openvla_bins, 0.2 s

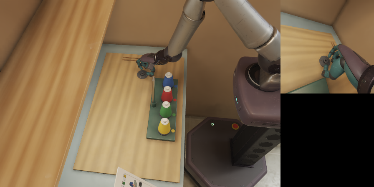R 22 -107 1152, -12 60 79, -71 -61 36, 16, tips 17 25 106, 17 69 107, 6 44 74, -10 40 66, -21 39 60. Base. Camera 1758, -5 -55 -83

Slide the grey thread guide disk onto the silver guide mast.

124 125 143 140 130 112 43 128 128 128 128 128 128 128 128 128 128 128 128 128 128 128 128 128 128
